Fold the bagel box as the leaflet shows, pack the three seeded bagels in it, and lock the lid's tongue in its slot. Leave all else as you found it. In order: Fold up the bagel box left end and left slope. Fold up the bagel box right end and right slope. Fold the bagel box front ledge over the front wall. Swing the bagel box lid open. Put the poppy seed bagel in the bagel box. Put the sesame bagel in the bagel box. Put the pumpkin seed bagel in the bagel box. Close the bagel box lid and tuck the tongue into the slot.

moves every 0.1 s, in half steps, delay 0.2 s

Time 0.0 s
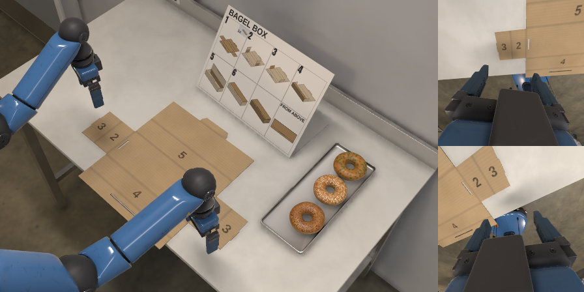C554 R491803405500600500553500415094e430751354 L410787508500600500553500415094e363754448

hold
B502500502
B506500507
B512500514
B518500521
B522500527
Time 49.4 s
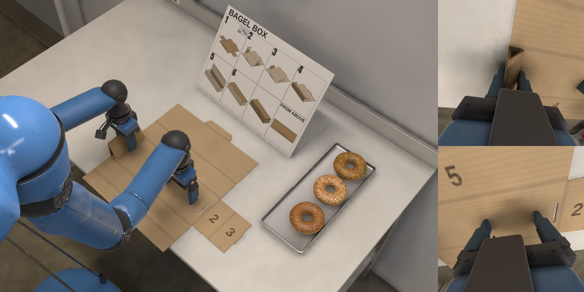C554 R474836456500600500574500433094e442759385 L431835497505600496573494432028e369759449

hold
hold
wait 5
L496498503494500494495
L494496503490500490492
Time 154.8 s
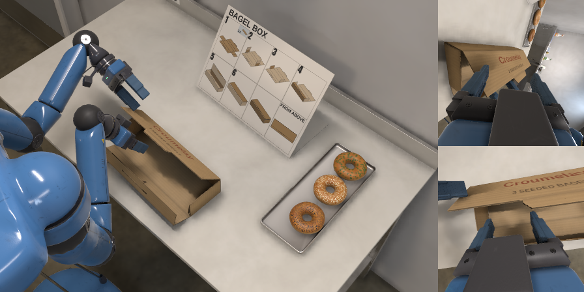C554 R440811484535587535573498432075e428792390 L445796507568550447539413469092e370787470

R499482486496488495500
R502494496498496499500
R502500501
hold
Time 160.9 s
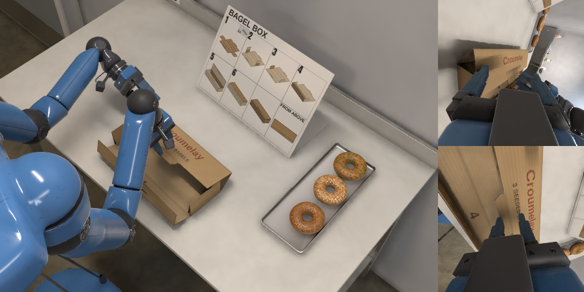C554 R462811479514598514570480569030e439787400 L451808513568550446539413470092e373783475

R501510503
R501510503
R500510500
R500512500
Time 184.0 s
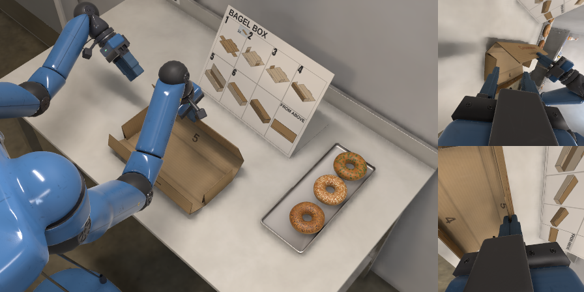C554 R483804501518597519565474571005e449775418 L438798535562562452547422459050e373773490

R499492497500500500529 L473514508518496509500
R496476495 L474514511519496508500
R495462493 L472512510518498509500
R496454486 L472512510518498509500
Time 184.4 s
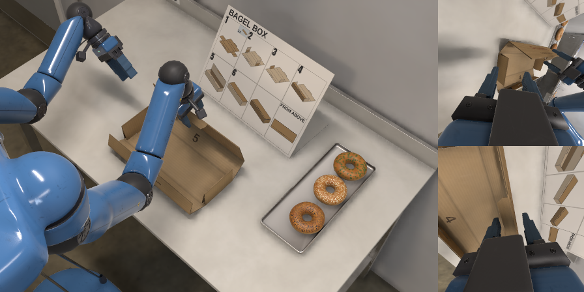C554 R483803500518597519565474571056e450775418 L432801537558572463553432450054e371777486

R501454478 L473512508518498509504
R512470461504500497500 L473510508518498509500
R519490447505500496503 L472510510518498509500
R522502441506500494500 L464510508516498508500
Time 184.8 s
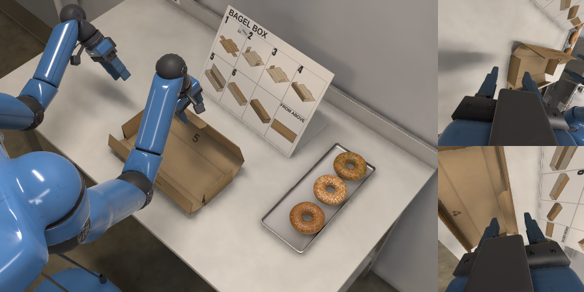C554 R482794497518596519565474571056e450774418 L426804540553581475559443443054e369780483

R524504442506498494497 L458506507516498508500
R521502443506498494500 L453508507514498507500
R519500442506500494500 L453508507512498507500
R521506439504500497500 L452508506512498507500
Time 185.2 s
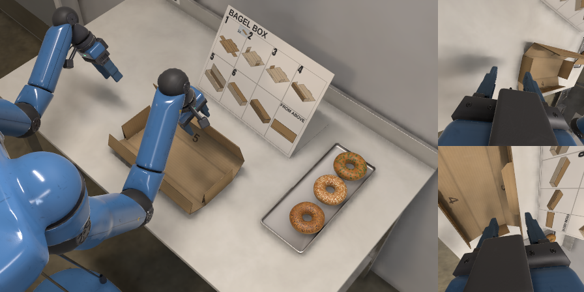C554 R487793485522595524564468570059e450781409 L418806542548587486563455437058e366783479

R526514434 L451508508514498507500
R528516434 L452508506514498507500
R528516434 L452508506514498507500
R528516434 L452508506514498507500
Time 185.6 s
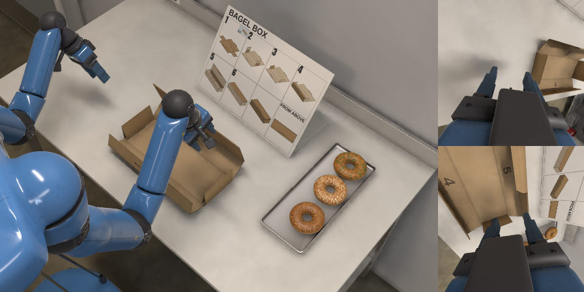C554 R492794471524593527563464569053e449787398 L407808543544590496566465434058e362786474

R529516432 L452506509512498507504
R528516431 L452508509512498507500
R527516433 L452510509514498507500
R526520439497500501500 L452508509514498507500
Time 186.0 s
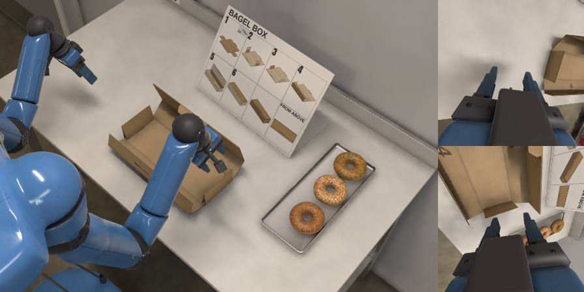C554 R499798456524593527563464569053e449791387 L396809545539592506569476432058e359788470

R524524442496500503500 L451508510514496507500
R522526446495500504500 L452508509514496507500
R519524447494502503500 L455506508512498507500
R519522447495502502500 L475504505507500504500
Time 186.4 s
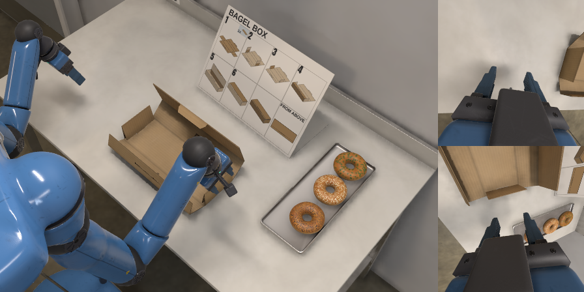C554 R504803442523594526563465570053e447793379 L385811547534593517571487431062e355791465

R522522446496500503500 L493502501504500502503
R520524445495500504500
R518522449495500504500
R512514468
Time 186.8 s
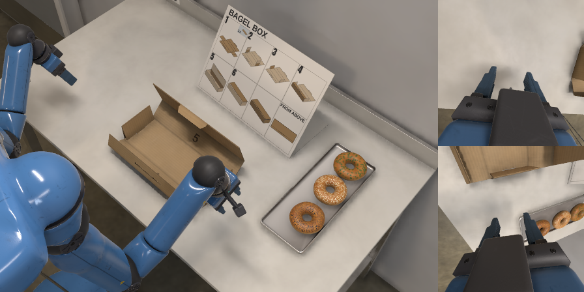C554 R509808430520595523564469570053e446795373 L379812548531592523572493431062e354792462

L500500500500500500495
hold
hold
L500498500498500499505
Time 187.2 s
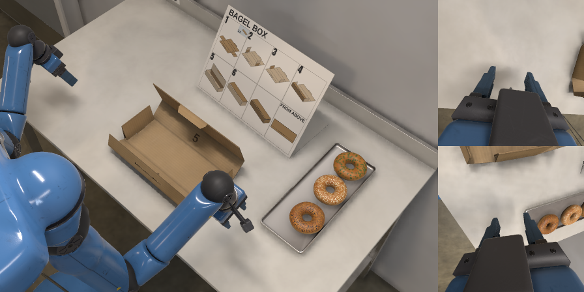C554 R512811423518596521565472571053e445795371 L379812548530592523572494431065e354792462

L500498500500500500515
hold
hold
hold
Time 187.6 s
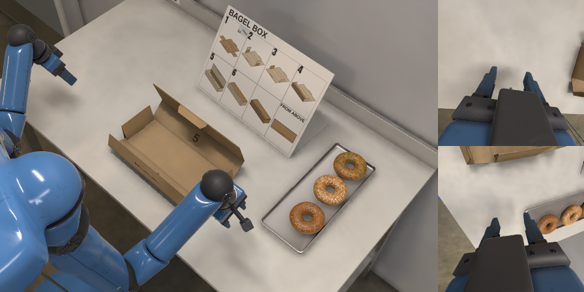C554 R512811423518596521565472571053e445795371 L379812548531592523572493431060e354792462

L500500500500500500494
hold
hold
hold
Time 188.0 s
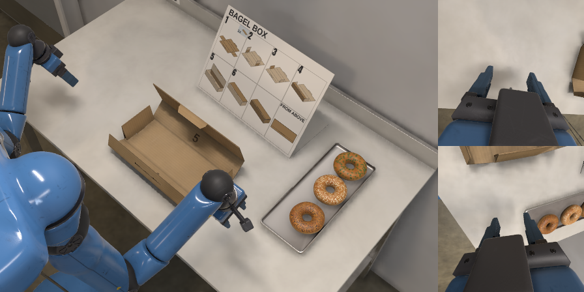C554 R512811423518596521565472571053e445795371 L379812548530592523572494431075e354792462

hold
B502498500
B507492500
B514483500
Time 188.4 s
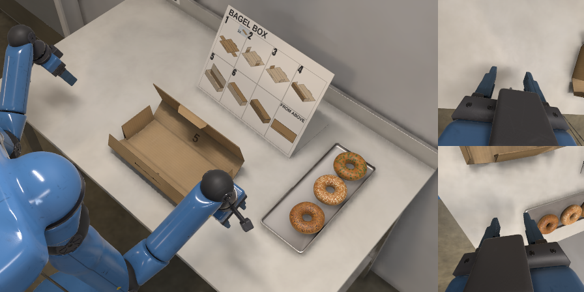C554 R512811423518596521565472571053e445795371 L379812548530592523572494431060e354792462

B521475500
B527468500
B531464500
B533462500
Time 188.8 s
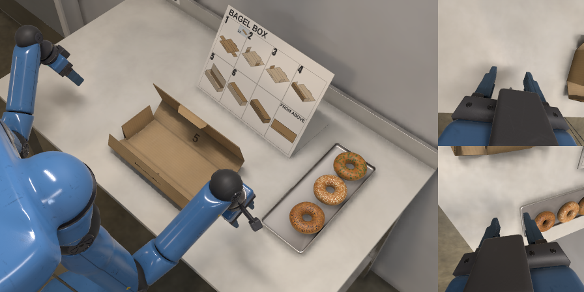C554 R520810423519596521564472571053e454795371 L387812548531592523572493431060e363792462

B532462501
L496500500 B529465501
B524471500
B519479500
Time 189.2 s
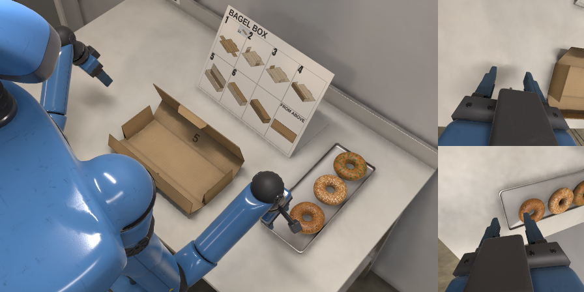C554 R543811423518596521565472571053e476795370 L410812547530592523572494431060e385792462

B511487500
hold
hold
hold
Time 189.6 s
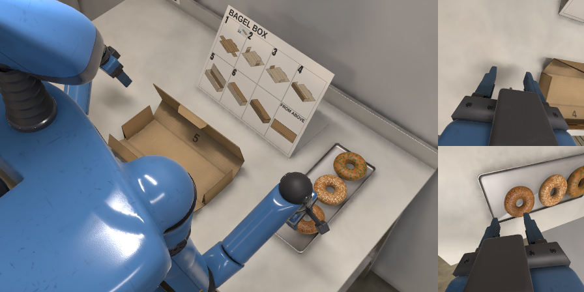C554 R557812422518596521565472571053e489795370 L424812547530593523572494431060e398792461

hold
hold
hold
hold
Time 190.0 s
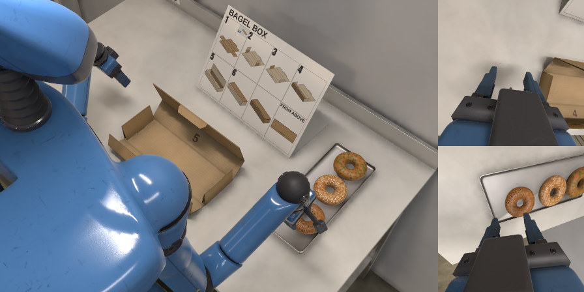C554 R555811422519596521564472571053e489795370 L422812547531592523572493431060e398792461

hold
hold
R498498499
hold
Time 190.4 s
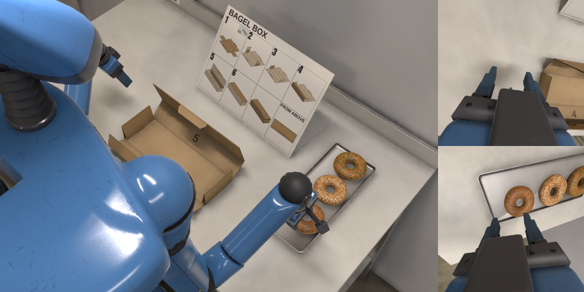C554 R556811422518596521565472571053e489795370 L423812547530592523572494431060e398792461

hold
hold
hold
hold
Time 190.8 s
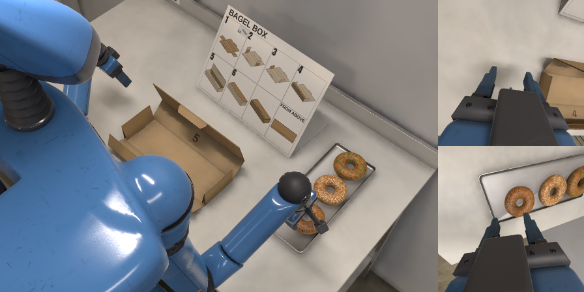C554 R556811422518596521565472571053e489795370 L423812547530592523572494431060e398792461

R503520504
R507540508
R508544511
R507544508
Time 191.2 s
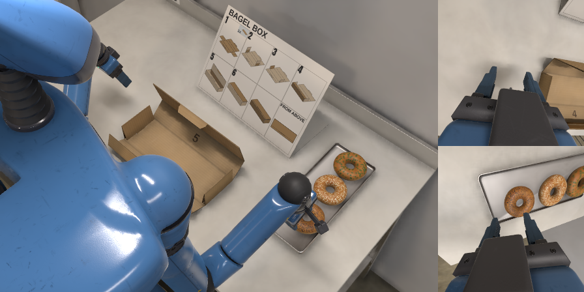C554 R556813422518596521565472571053e488795370 L423812547530592523572494431060e398792461

R505546507
R505542507
R503524504
R502506501
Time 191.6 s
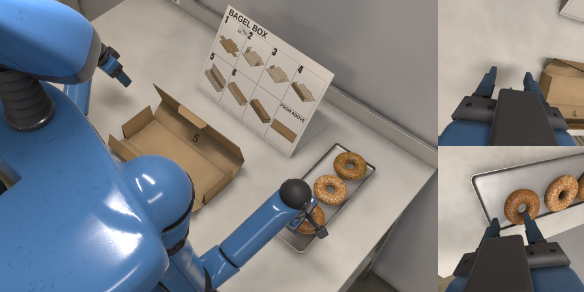C554 R558823425518596521565472571053e487795369 L423812547530592523572494431060e398792461

hold
hold
hold
hold
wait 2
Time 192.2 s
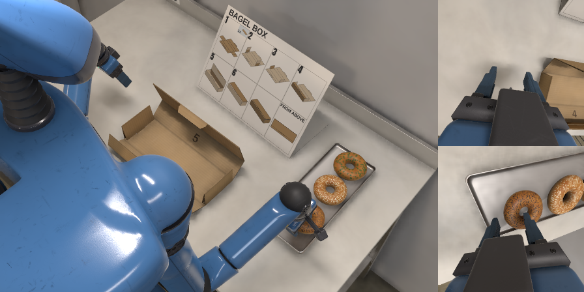C554 R558826425518596521564472571053e486795368 L423812547530592523572494431060e398792461

hold
R502508501
R503516504
R503518504
R503518504
R504518505
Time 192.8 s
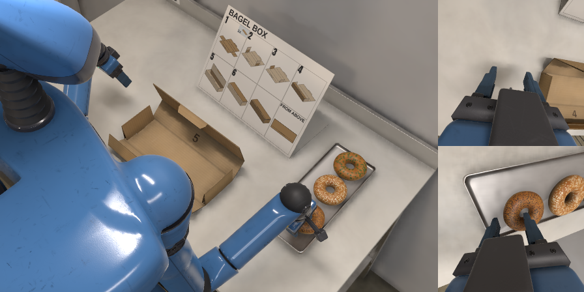C554 R559829426518596521564472571053e486795368 L423812547530592523572494431060e398792461

R504516505
hold
R500506500
R500506500
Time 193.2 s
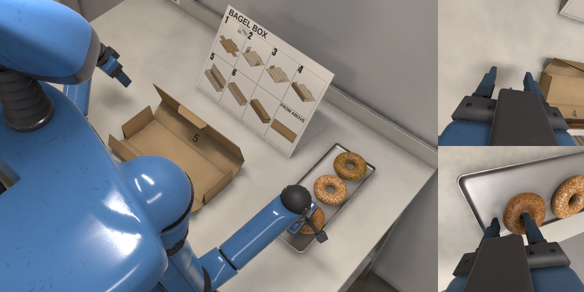C554 R559832427519596521564472571053e486795368 L423812547530592523572494431060e398792461

hold
R500504500499500502495
R500504500
hold
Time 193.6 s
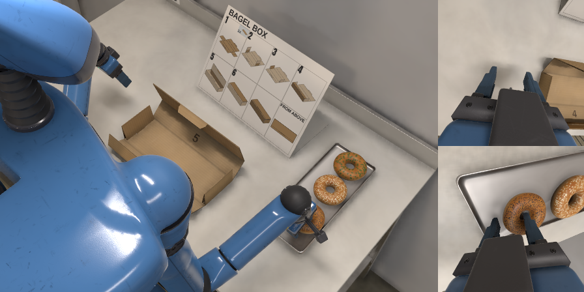C554 R559832427519596521564471571053e486795368 L423812547530592523572494431060e398792461

R500504500499500502495
hold
R499506497497500501495
hold
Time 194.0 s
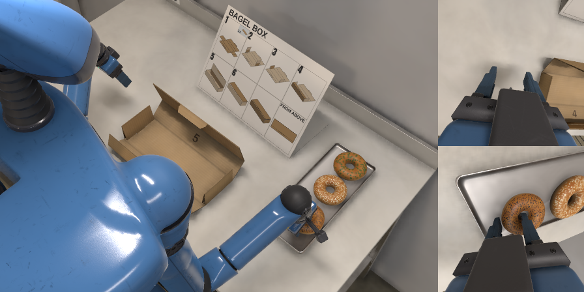C554 R560832427519596522564471571044e486795368 L423812547530592523572494431060e398792461

R498506499499500502495
hold
R497506496499500502495
hold
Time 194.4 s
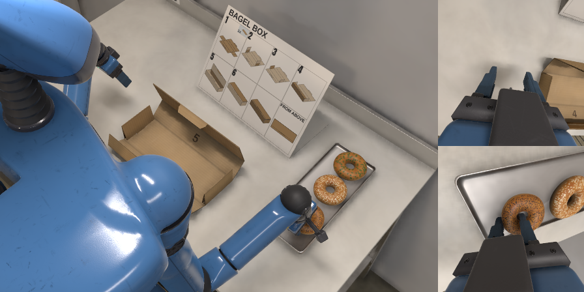C554 R560832427519596522564471571037e486795368 L423812547530592523572494431060e398792461

R499506497496500503495
hold
R496506498499500502495
hold
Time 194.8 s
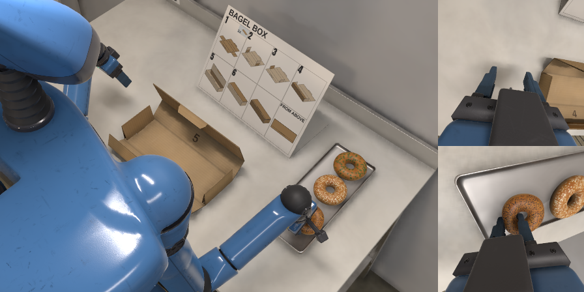C554 R560832427519596521564471571030e486795368 L423812547530592523572494431060e398792461

R497506496499500502495
hold
R497506496498500504495
hold
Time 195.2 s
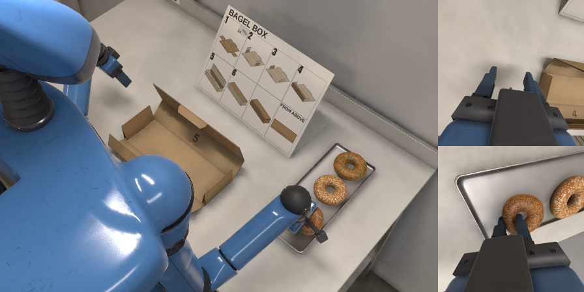C554 R560832427519596522564471571026e486795368 L423812547530592523572494431060e398792461

R499504497497500501495
hold
R497506496
hold
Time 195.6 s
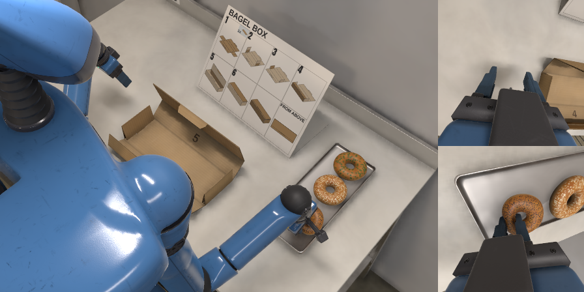C554 R560832427520596522564471571022e486795368 L423812547530592523572494431060e398792461

R497506496498500504495
hold
hold
hold
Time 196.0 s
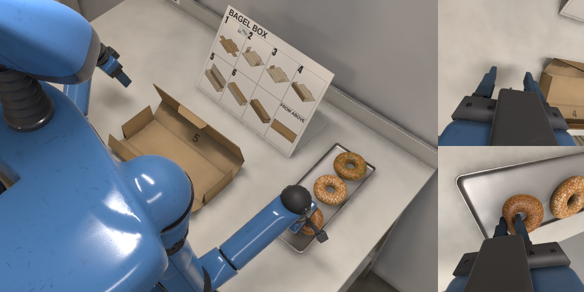C554 R560832427519596522564471571020e486795368 L423812547530592523572494431060e398792461

R497506496499502502495
hold
hold
hold
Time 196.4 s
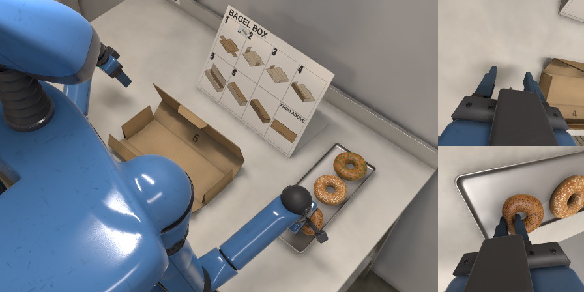C554 R560832427519596522565471571019e486795368 L423812547530592523572494431060e398792461

R496506498496500503495
R496506498496500503514
R497504496499500502512
hold
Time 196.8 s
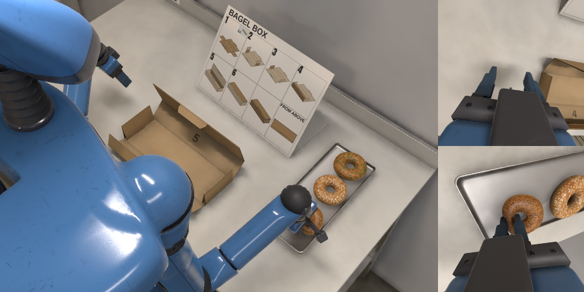C554 R560832427519596522565471571018e486795368 L423812547530592523572494431060e398792461

R497506496
hold
hold
hold
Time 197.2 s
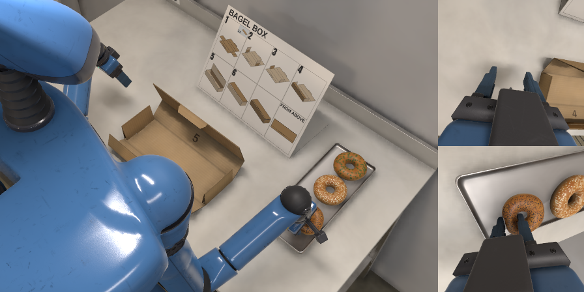C554 R560832427519596522565471570030e486795368 L423812547530592523572494431060e398792461

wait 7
R499504497497500501497
hold
hold
hold
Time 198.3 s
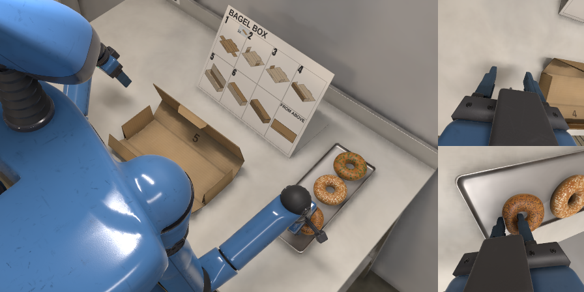C554 R560832427519596522565471571030e486795368 L423812547530592523572494431060e398792461

hold
hold
hold
hold
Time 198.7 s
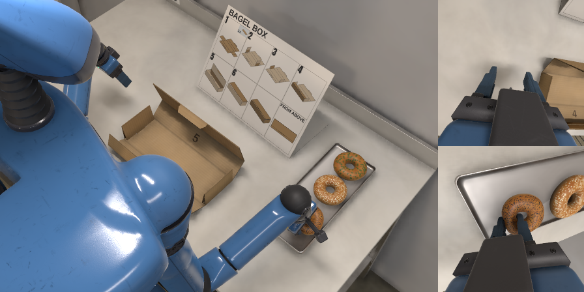C554 R560832427519596522565471571028e486795368 L423812547530592523572494431060e398792461

R498502499499500502503
R498496499
R498484499
R496470498499500502497
R489458499
R480454499501500498497
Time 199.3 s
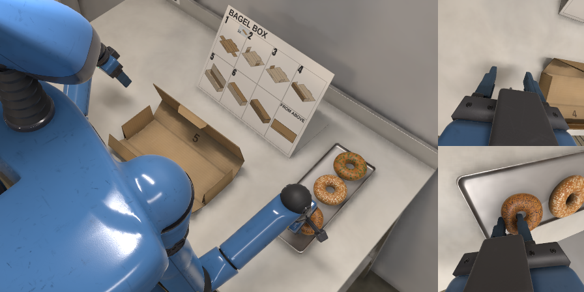C554 R559830427519596521565471571028e486795369 L423812547530592523572494431060e398792461

R473454499502500496500
R470456500504500497500
R464462499
R454476501
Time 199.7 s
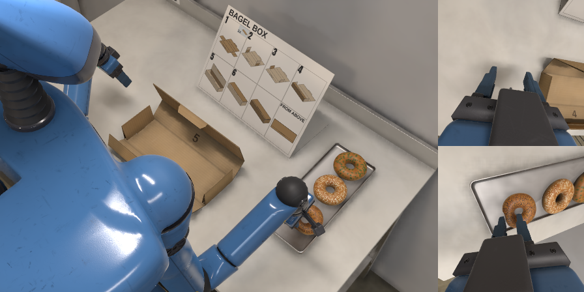C554 R556820427520595522564470570025e486795368 L423812547530592523572494431060e398792461

R449486502501500498500
R447488501
R446488503
R448488504502500501503
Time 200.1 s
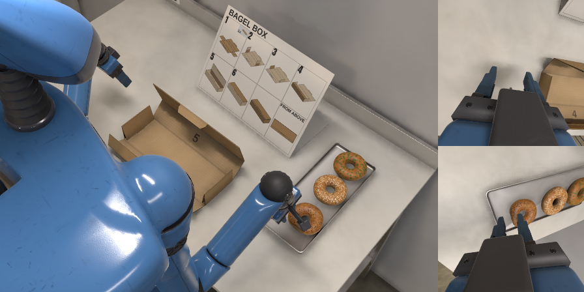C554 R546814427521595524564468570028e481796366 L423812547530592523572494431060e398792461

R449488502
R446488503
R460490504500500500500
R481496501500500500497
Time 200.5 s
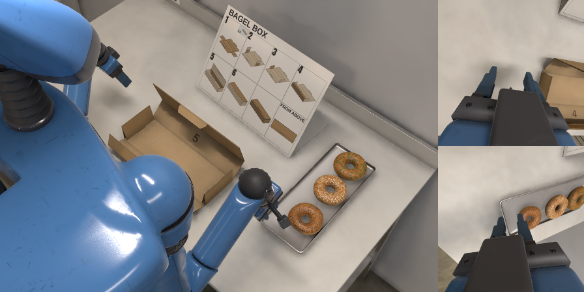C554 R534812427522595524564467569028e476796361 L423812547530592523572494431060e398792461

hold
hold
hold
hold
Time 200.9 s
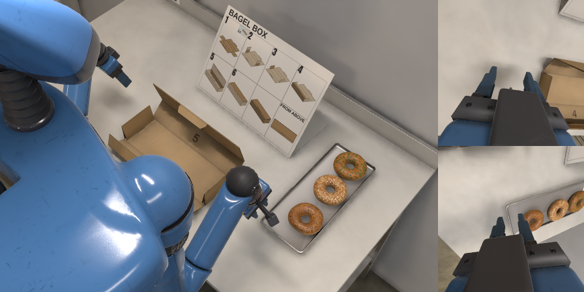C554 R528810428522594524564467569031e474796359 L423812547530592523572494431060e398792461

hold
hold
hold
R500500500500500500503
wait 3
R500500500500500500503
R500500500500500500497
